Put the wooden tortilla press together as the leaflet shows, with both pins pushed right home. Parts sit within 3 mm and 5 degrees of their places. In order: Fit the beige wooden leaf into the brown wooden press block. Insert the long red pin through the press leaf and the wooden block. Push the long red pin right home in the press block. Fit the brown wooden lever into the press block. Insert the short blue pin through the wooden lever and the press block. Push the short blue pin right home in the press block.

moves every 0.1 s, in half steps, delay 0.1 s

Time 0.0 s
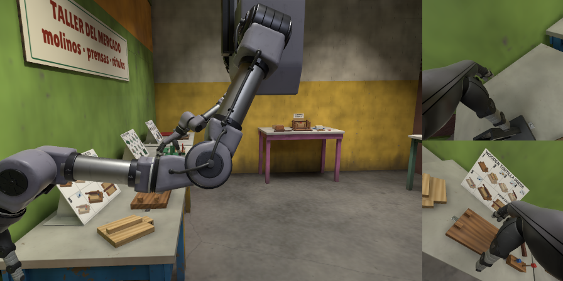C511 R446581593500600500400500498096t515488623i526605624m505606625r484606622l460602603e541493602 L393581357500600500600500502096t515512623i526395624m505394625r484394622l460398603e495537380

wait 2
Rr501490501l500498501
Rr504458494l505476507
Rr505437467l511447495
Rr503450447l512440467
Rr501479458l507463454
Rr500496480l501490466
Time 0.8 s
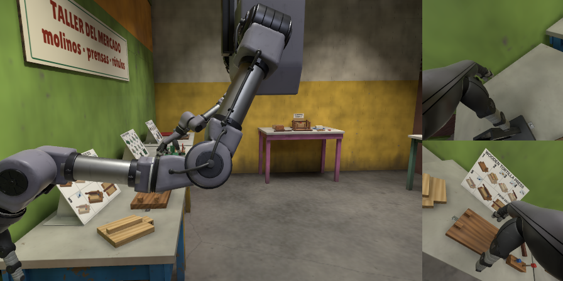C511 R446581593500600500400500498096t515488623i526605624m505606625r489542590l472547597e541493602 L393581357500600500600500502096t515512623i526395624m505394625r484394622l460398603e495537380

Rr500499493l499502485
Rr500500495l500501494
R496498499500490500500t500503501i500497501m500496500 L500478510
R489498501500476500500t500507501i499493501m500493500 L500446528502502501500
R482494503500466500500t500510501i499490501m500490500 L500422541504504501500
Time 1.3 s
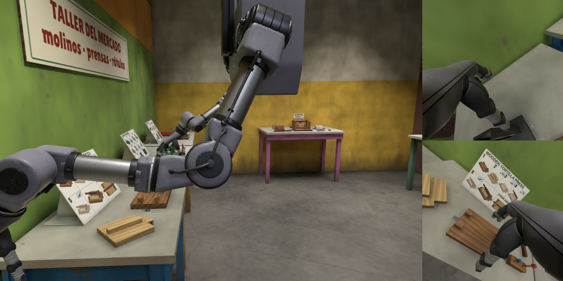C511 R446581593500600500400500495096t515488623i526605625m505605625r489540567l473538560e541493602 L393580357500600500600500502096t515512623i526395624m505394625r484394622l460398603e495537380

R480494502500462500500t500511500i499490500m500490500 L507416542503504500500
R482494501500462500500t500510500i499491500m500489500 L513418541503504500500
R484494500500464500500t500510500i499490500m500489500 L520424539
R483492502500464500500t500511500i499490500m500489500 L525422538
R483494499500462500500t500511500i499490500m500489500 L530422539500502500500
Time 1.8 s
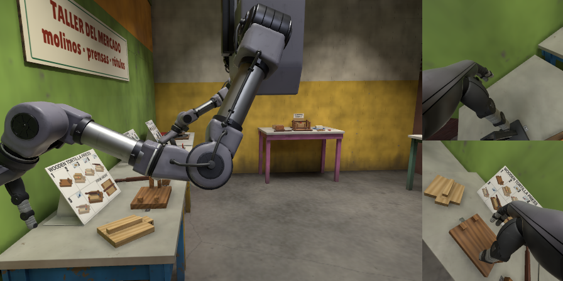C511 R441580593500600500407500463069t515504624i524588626m505589625r489540567l473538560e534492603 L396558368499600502600501499096t515512623i526395624m505394625r484394622l460398603e495538381

R483494499500462500500t500506500i500499500m500498500r500500499l500500499 L537422537
R483496499500462500500t501521497i499492499m500491498r500500497l500500498 L542424537
R483494499500462500500t499500500i500497500m500498500r500500499l500500499 L548426533
R484494500500464500500t500499500i500499500m500499500r500500501l500500501 L550430530502500501500
R483494502501462498500i500501500m500501501l500500501 L556432530500498500500
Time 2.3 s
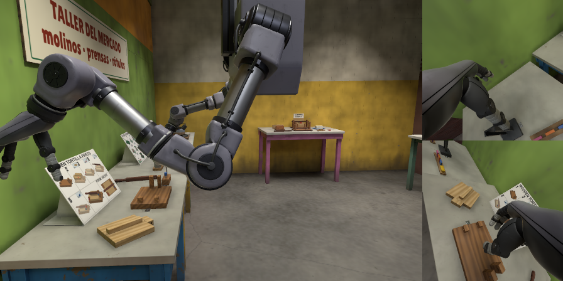C511 R436578593500600500425499434038t515523623i523577625m505576624r489540564l473538558e528502600 L406538378498600501600502499096t515512623i526395624m505394625r484394622l460398603e495538382

R483496502501464498500 L559440529500498500500
R482494501500464500500i500499500 L560442528500498500500
R484496500500464500500 L564444526500496500500
R487496500500472500500 L547458518500496500500
L524482509
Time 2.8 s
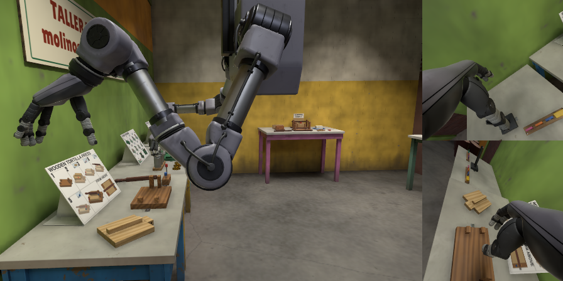C511 R432577593499600500452499412046t515517624i523578625m505577625r489540566l473538559e516513592 L422521386496600501600504501096t515512623i526395624m505394625r484394622l460398603e495539385

L506496502
hold
hold
hold
hold
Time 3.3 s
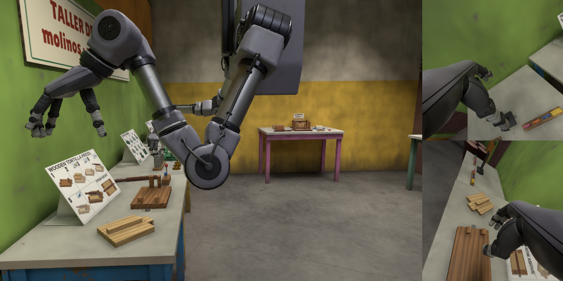C511 R431577593499600500457499410046t515517624i523577626m505577625r489540566l473538559e514514591 L425519387497600501600503502096t515512623i526395624m505394625r484394622l460398603e494539385

B498498505
B494495512
B490491521
B486488529
B482485538
B479482544
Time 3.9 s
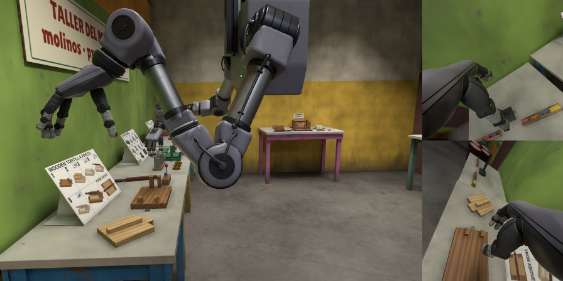C511 R428577590500600500462499407046t515517624i523577626m505577625r489540566l473538559e510514593 L433519384497600501600503508096t515512623i526395624m505394625r484394622l460398603e503539386

B476478551
B473475558
B471473564
B469471568
R499500502500500500500 B467469572
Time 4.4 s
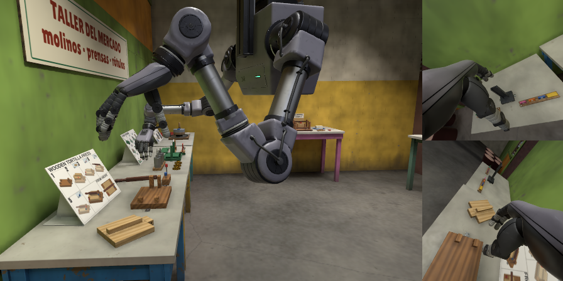C511 R418577579500600500482500402046t515517624i523577626m505577625r489540566l473538559e498514597 L464519377496600500596503527096t515512623i526395624m505394625r484394622l460398603e532539394

B465467576
R500500500 B464466579
B463465581
B462463584
B462463584
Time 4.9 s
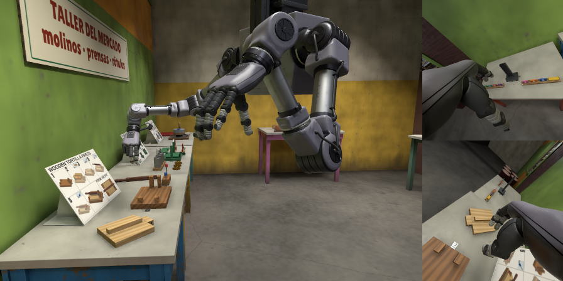C511 R407577557500600500514500401046t515517624i523577626m505577625r489540566l473538559e475515599 L514519380497600499583503556096t515512623i526395624m505394625r484394622l460398603e577539420

B462463584
B463465582
B463465581
B464466579
B467468573
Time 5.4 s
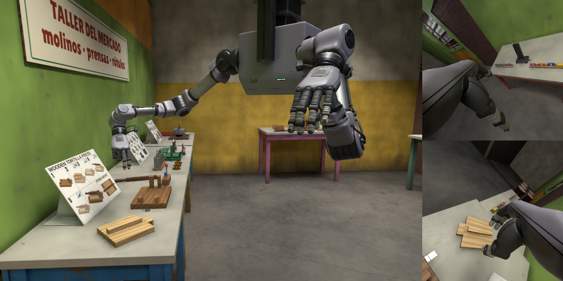C511 R404577536500600500540500409046t515517624i523577626m505577625r489540566l473538559e459515596 L556519396497600498564504577096t515512623i526395624m505394625r484394622l460398603e603539447

B469471568
B471473563
B473475558
B476479550
B479482545
